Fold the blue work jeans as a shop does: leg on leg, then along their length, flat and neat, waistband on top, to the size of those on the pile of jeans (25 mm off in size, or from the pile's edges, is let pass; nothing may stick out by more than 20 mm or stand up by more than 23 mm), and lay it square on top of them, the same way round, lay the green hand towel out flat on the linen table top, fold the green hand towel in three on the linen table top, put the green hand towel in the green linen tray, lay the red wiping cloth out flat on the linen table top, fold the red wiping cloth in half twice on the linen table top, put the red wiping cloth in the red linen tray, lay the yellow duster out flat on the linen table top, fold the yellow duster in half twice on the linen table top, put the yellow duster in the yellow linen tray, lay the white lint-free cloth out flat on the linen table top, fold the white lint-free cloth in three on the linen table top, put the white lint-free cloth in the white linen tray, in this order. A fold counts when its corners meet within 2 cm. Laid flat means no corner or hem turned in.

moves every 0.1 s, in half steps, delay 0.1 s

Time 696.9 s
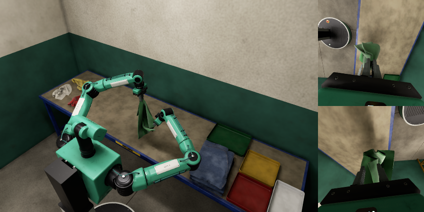C539 R492792556463582543440514421036e545765447 L466751574505600507557491581006e374726572

R517496483508498514503
R522494479508498519500
R520494480508498519500
R520496480508498519500
R518494480510498517503
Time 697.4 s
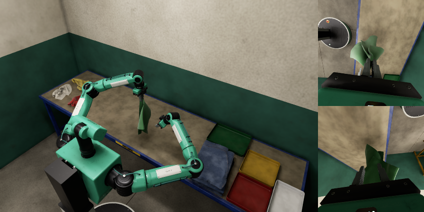C539 R497791552451573548439511421039e548771439 L466751574505600507557491581006e374726572

R519494482509496516500e505522469
R519494482507496517500
R520494480508498519500
R517498483507498517500
R510496490
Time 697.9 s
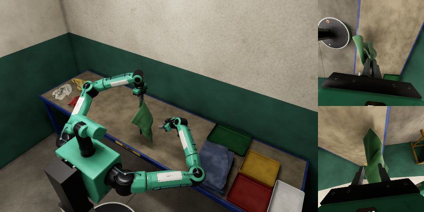C539 R503790547439560552440507420042e550778429 L466751574505600507557491581006e374725572

R500498497502500503505
hold
R496498498500500500497
hold
hold
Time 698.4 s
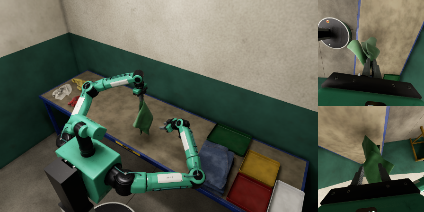C539 R504790546437557552440507420044e550780427 L466751574505600507557491581006e374725572

R497498500
hold
hold
R494498502
hold
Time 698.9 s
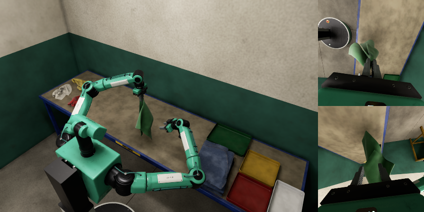C539 R504790546437557552440507420044e550780427 L466751574505600507557491581006e374725572

hold
hold
hold
hold
hold
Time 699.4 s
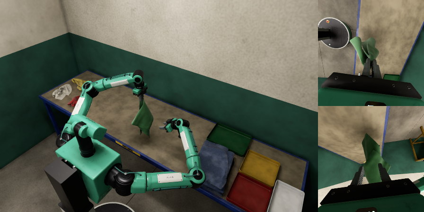C539 R504790546437557552440507420044e550780427 L466751574505600507557491581006e374725572

hold
hold
hold
hold
hold
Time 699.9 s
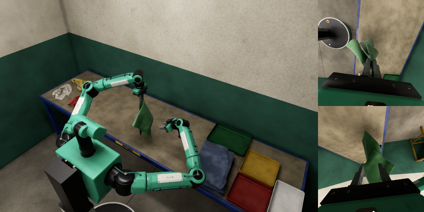C539 R504790546437557552440507420044e550780427 L466751574505600507557491581006e374725572

hold
hold
hold
hold
hold
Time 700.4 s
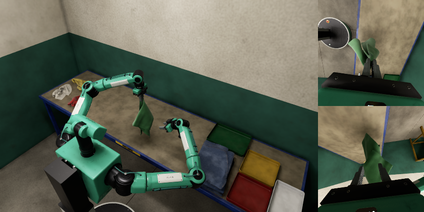C539 R504790546437557552440507420044e550780427 L466751574505600507557491581006e374725572

hold
hold
hold
hold
hold
